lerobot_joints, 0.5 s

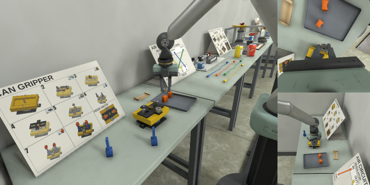R joints 92 27 27 109 -16 47 -87, 197 -454 910, 0 0 -100, -51 86 0, 24. Torso joints 477. Camera 804 -42 1229, -65 -64 -41, -67 73 -8
{"j1.pos": 92.1, "j2.pos": 27.2, "j3.pos": 26.6, "j4.pos": 109.0, "j5.pos": -16.4, "j6.pos": 47.4, "j7.pos": -87.4, "grip.pos": 22, "t1.pos": 477.5}

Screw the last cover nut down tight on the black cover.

{"j1.pos": 94.3, "j2.pos": 36.0, "j3.pos": 40.0, "j4.pos": 99.8, "j5.pos": -27.4, "j6.pos": 54.6, "j7.pos": -129.8, "grip.pos": 0, "t1.pos": 477.3}
